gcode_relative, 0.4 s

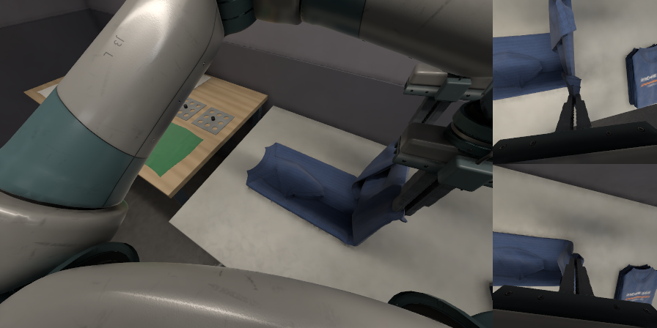R 495 -373 257, -8 -17 -98, -42 -89 19, 4. L 292 -280 257, -8 -17 -98, -41 -89 19, 6. Base. Camera 127 7 565, 58 9 -81, 14 -99 0

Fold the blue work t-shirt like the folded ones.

T1 G91 G1 X11.0 Y18.2 Z-2.1 A-1.1 B0.4 C0.5 S0.0
T2 G91 G1 X12.5 Y17.2 Z-0.6 A-1.0 B0.4 C0.0 S4.3
